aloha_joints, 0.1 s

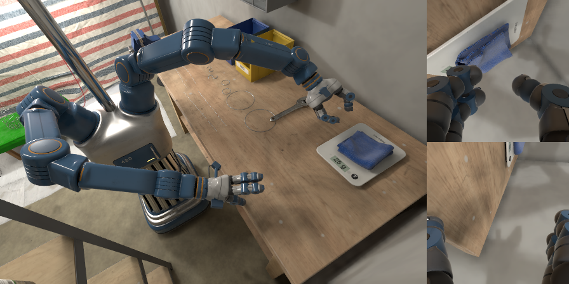R joints -6 82 40 65 134 3 158, 633 290 87, 48 82 -32, 16 28 95, 115, tips 0 -71 116, 15 71 117, -15 70 117. L joints 24 53 -55 64 -76 -45 -45, 567 687 116, 80 26 -54, 7 85 51, 30, tips 0 27 116, 15 -26 117, -15 -26 117. Torso joints 165. Camera 825 170 642, -58 18 -80, 47 87 -14
[0.414, 0.918, -0.958, 1.111, -1.326, -0.779, -0.777, 0.26, 0.000, 0.027, 0.116, 0.015, -0.026, 0.117, -0.015, -0.026, 0.117, -0.106, 1.430, 0.704, 1.134, 2.344, 0.056, 2.766, 1.00, 0.000, -0.071, 0.116, 0.015, 0.071, 0.117, -0.015, 0.070, 0.117, 0.165]

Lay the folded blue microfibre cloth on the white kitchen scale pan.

[0.329, 0.891, -1.000, 1.198, -1.324, -0.709, -0.939, 0.26, 0.000, 0.027, 0.116, 0.015, -0.026, 0.117, -0.015, -0.025, 0.117, -0.107, 1.429, 0.703, 1.135, 2.344, 0.056, 2.766, 1.00, 0.000, -0.072, 0.116, 0.015, 0.071, 0.117, -0.015, 0.071, 0.117, 0.165]
